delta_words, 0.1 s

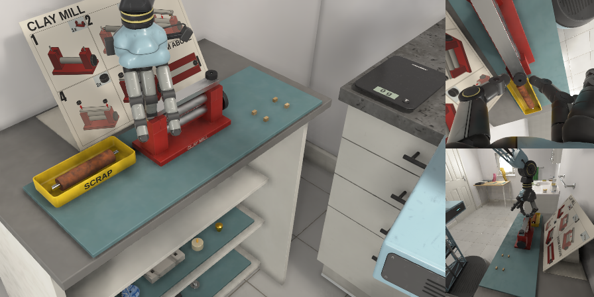R -150 586 865, 0 100 1, 31 0 -95, 38, tips 0 -32 176, 30 125 157, 0 30 178, -30 122 159. Camera 736, 1 63 77, 100 -1 0

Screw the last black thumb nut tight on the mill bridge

R away 1 ccw 24 open 1t500500500i500500500m500500500r500503497
